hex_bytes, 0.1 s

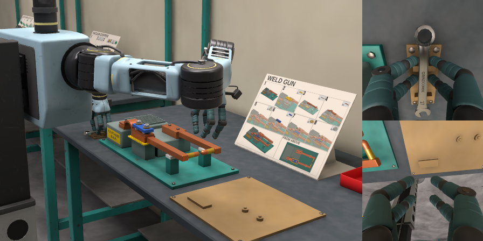R 72 414 1344, -16 98 -8, 46 0 -89, 25, tips 19 -21 131, 19 21 132, -19 20 131, -19 -20 131. L -319 594 1943, -1 100 7, -54 -7 84, 16, tips 19 18 131, 19 -14 130, -19 -15 130, -19 17 131. Base. Camera 611, 0 27 96, 100 -1 0

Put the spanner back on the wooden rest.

800800800800800800C5E800800800800800800800800800800800800800800800800800800C0F80080C7FF8007E48088007EB808800811800800800800
